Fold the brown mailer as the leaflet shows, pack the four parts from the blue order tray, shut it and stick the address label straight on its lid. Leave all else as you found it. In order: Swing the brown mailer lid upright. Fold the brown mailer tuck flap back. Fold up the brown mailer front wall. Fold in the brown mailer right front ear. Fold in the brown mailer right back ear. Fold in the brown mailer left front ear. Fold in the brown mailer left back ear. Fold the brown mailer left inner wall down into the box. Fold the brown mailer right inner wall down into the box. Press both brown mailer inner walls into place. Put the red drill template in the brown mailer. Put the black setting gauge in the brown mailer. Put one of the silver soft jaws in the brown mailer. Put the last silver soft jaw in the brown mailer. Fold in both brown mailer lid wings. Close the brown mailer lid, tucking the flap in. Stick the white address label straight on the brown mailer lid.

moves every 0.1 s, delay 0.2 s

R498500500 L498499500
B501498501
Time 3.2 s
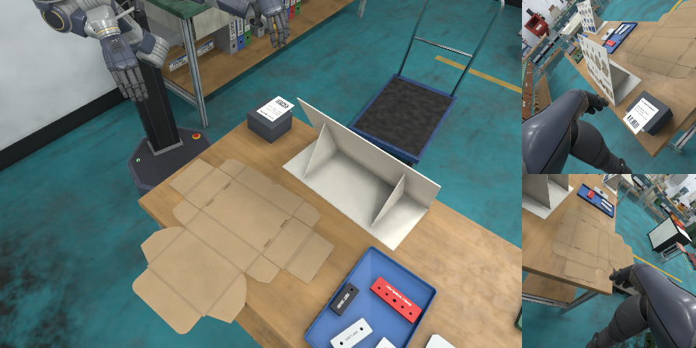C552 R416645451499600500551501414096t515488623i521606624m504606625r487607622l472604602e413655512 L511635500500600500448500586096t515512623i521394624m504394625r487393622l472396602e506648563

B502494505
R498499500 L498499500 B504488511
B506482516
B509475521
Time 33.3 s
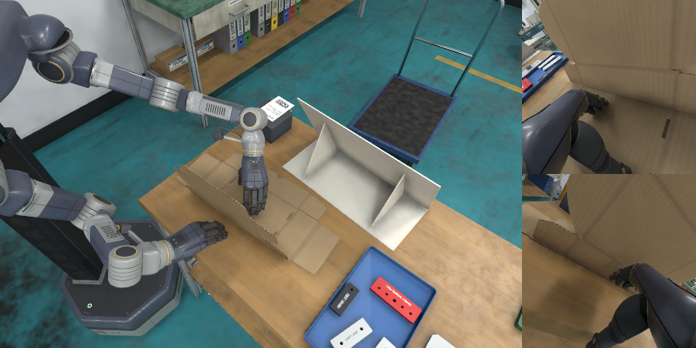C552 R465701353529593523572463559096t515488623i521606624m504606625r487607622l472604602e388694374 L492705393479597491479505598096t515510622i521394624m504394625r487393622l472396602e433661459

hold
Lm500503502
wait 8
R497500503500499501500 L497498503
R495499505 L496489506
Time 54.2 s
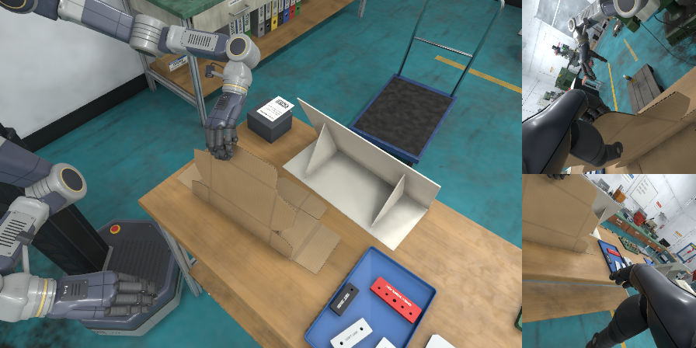C552 R437660304525597505595475520096t515488623i522606624m504607625r487607622l472604602e390646361 L484649390515592464560520578031t515477625i521431625m504431625r488430622l472428609e430616465

Lt500495500i500505500m500505500r500505500l500505500
Lt500495500i500505500m500505500r500505500l500505500
Lt500495500i500505500m500505500r500505500l500506500
Lt500495500i500505500m500505500r500505500l500506500
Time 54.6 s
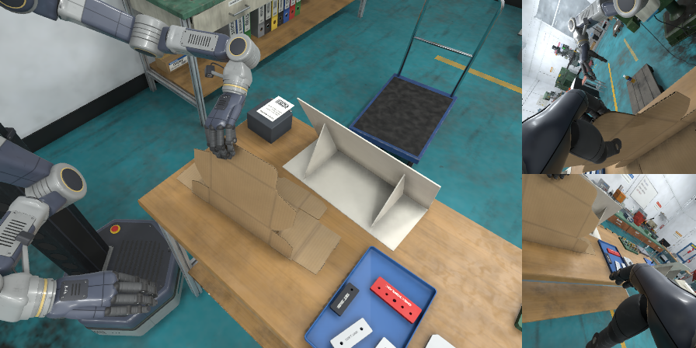C552 R437660304525597505595475520096t515488623i522606624m504607625r487607622l472604602e390646361 L484649390515592464560520578019t515471625i521437625m504437625r488436622l472434609e430616465

Lt500495500i500506500m500505500r500505500l500506500
Lt500495500i500506500m500505500r500505500l501506500
Lt500495500i500506500m500505500r500505500l501506500
Lt500495500i500505500m500505500r500505500
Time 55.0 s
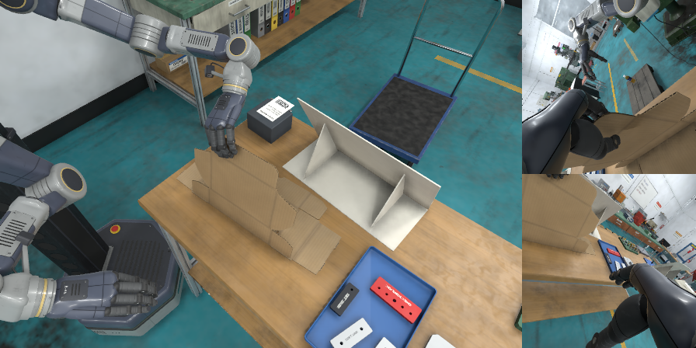C552 R437660304525597505595475520096t515488623i522606624m504607625r487607622l472604602e390646361 L484649390515592464560520578007t515465625i521443626m504443625r488442622l472442609e430616465

Lt500494500m500504500r500504500
Lt500493498i500505498m500501499r500506500l500505500
Lt501483493i499509496m500503498r500503499
Lt503473487i499514493m500506496r500504498
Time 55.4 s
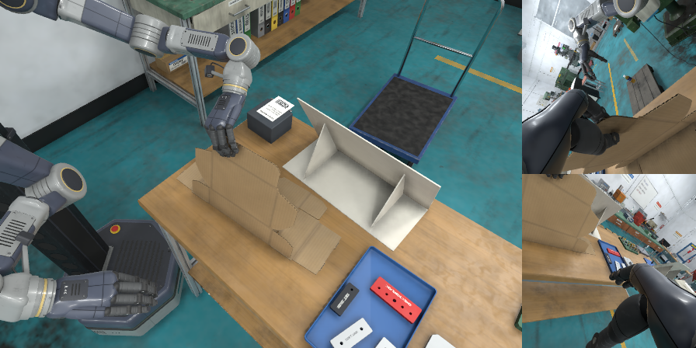C552 R437660304525597505595474520096t515488623i522606624m504607625r487607622l472604602e390646361 L484649390515592464560520578000t515462626i521447626m504447626r488447622l473447609e430616465

Lt503471485i499515493m500506496r501505498l501502499
Lt503471487i498517493m500507497r501504498
L495499498501500499500t502472487
L490498493
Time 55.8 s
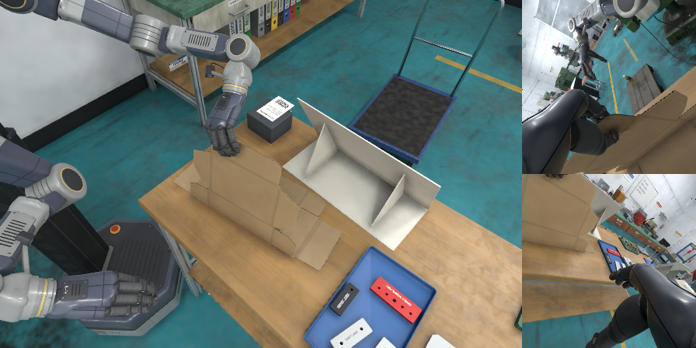C552 R437660304525597505595475520096t515488623i522606624m504607625r487607622l472604602e390646361 L484649390515592464560520578000t517461624i526449625m504449624r488450622l473451609e430616465

L486499489502500499500i495516492
L485499488502500498500
L484500489502499498500e497503502
L484500490502499499500
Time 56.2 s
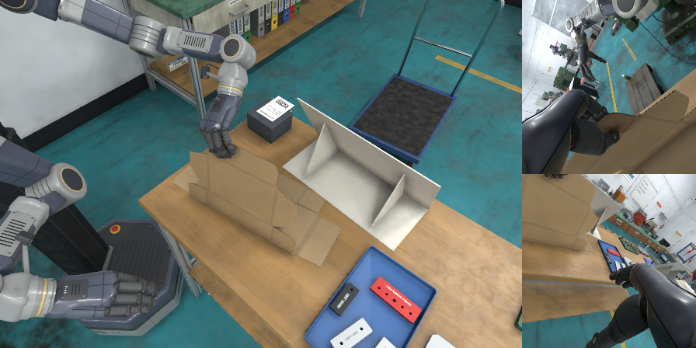C552 R437660304525597505595474520096t515488623i522606624m504607625r487607622l472604602e390646361 L480649387517593466560517578000t516461624i522449626m504449625r488450621l472451609e428618465

R499499501 L484500491502500499500
L484500491502500498500
L484500491502499498500i499518492r500502499
L483499491502499499500
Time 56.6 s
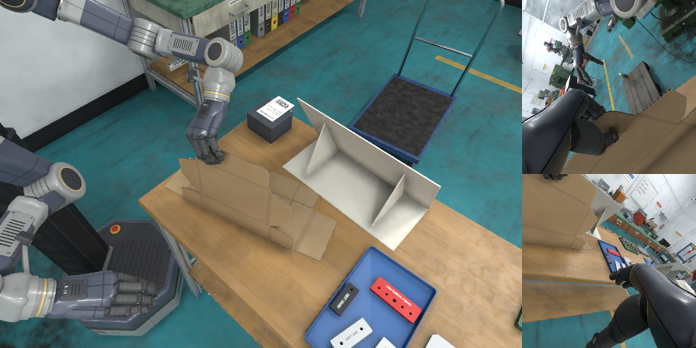C552 R437660304525597505595474520096t515488623i522606624m504607625r487607622l472604602e389646361 L473648382520593469560513579000t516460624i520448626m503449625r488450621l473451609e426620466

L483499491503500499500
L483500491502500498500
L482499492501499499500
L481499492501496500500
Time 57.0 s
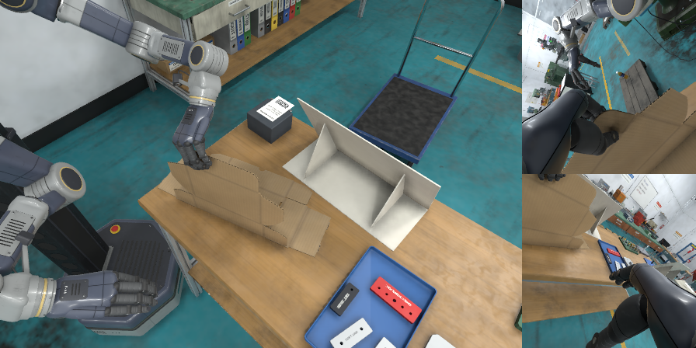C552 R437660304525597505595475520096t515488623i522606624m504607625r487607622l472604602e389646361 L467648378522594473560508580000t516460624i522447626m503449625r488450621l473451609e425622466

L481500493500495500500
L480500494499495500500e494509505
L481500496500494500500
L482500497500494500500
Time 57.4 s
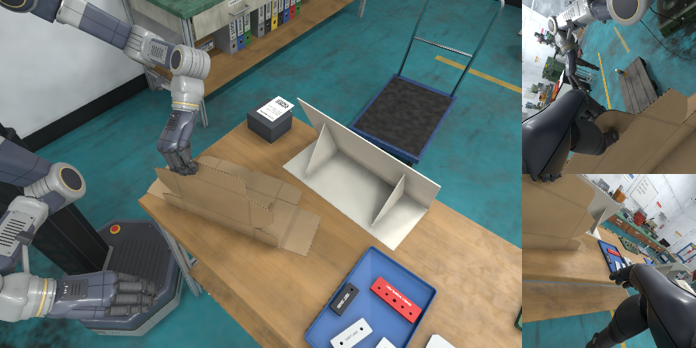C552 R437660304525597505595474520096t515488623i522606624m504607625r487607622l472604602e390646361 L459648375524594476555507583000t516460624i522447626m503449625r487450621l473451609e422625468

L484500497500494500500
L488500497500493500500
L491500497499492500500t501473487i498519491
L492500498499492500500
